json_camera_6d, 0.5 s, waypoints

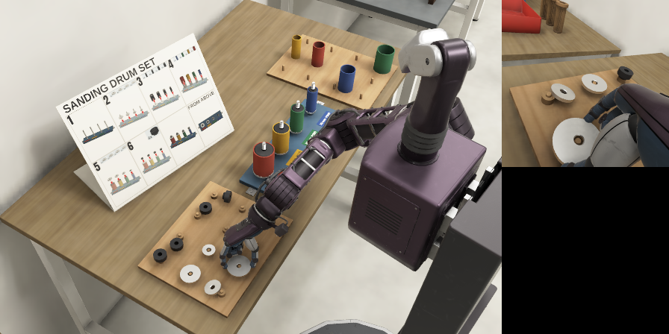R -28 224 1261, 1 90 44, -100 3 -5, 33, tips 12 8 104, 12 71 105, 5 37 54, -8 33 49, -18 33 44. Base. Camera 1107, 0 -67 -74
{"arm": {"position": [-0.028, 0.224, 1.261], "rotation": [0.063, 0.439, -0.896, -0.998, 0.034, -0.054], "gripper": 0.033, "thumb": [0.012, 0.008, 0.104], "index": [0.012, 0.071, 0.105], "middle": [0.005, 0.037, 0.054], "ring": [-0.008, 0.033, 0.049], "little": [-0.018, 0.033, 0.044]}, "base": [0.000, 0.000, 0.000]}

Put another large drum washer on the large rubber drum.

{"arm": {"position": [-0.027, 0.172, 1.212], "rotation": [0.063, 0.438, -0.897, -0.998, 0.034, -0.054], "gripper": 0.018, "thumb": [0.013, 0.019, 0.103], "index": [0.013, 0.060, 0.104], "middle": [0.005, 0.037, 0.053], "ring": [-0.009, 0.035, 0.047], "little": [-0.018, 0.035, 0.042]}, "base": [0.000, 0.000, 0.000]}
